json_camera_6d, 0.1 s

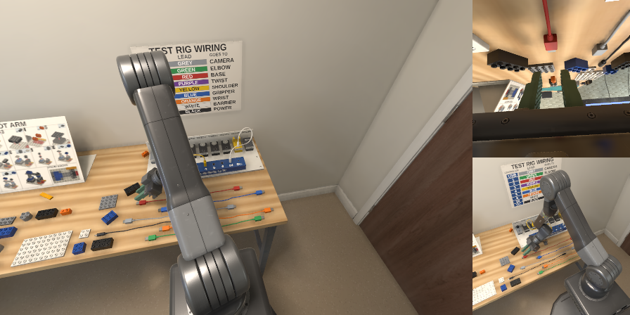R -394 151 845, -78 54 32, 18 68 -71, 25. Base. Head -12 44. Camera 755, 0 -72 -70
{"arm": {"position": [-0.394, 0.151, 0.845], "rotation": [0.604, 0.489, 0.629, 0.182, 0.684, -0.707], "gripper": 0.025}, "base": [0.000, 0.000, 0.000], "head": [-0.209, 0.769]}

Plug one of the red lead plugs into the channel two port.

{"arm": {"position": [-0.393, 0.154, 0.848], "rotation": [0.605, 0.490, 0.628, 0.181, 0.683, -0.707], "gripper": 0.025}, "base": [0.000, 0.000, 0.000], "head": [-0.207, 0.767]}
